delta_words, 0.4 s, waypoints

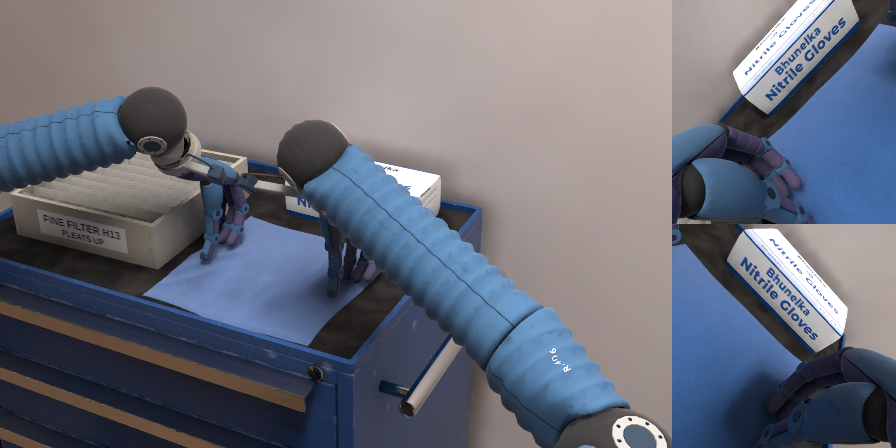R -1 658 1091, -2 100 -5, 49 5 87, 35, tips 15 17 144, 23 67 142, 6 67 142, -10 68 137. L -183 657 1194, -2 100 -5, -50 -5 -87, 35, tips 15 -16 144, 23 -67 142, 6 -67 142, -10 -68 137. Camera 1639, -1 47 88, 100 1 0

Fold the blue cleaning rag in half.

R down 8 near 1 ccw 1 open 1t500499500i500500500m500500500r500500500 L left 1 down 8 away 1 tipaway 1 ccw 1 open 1t500501499i500500500m500500500r500500500
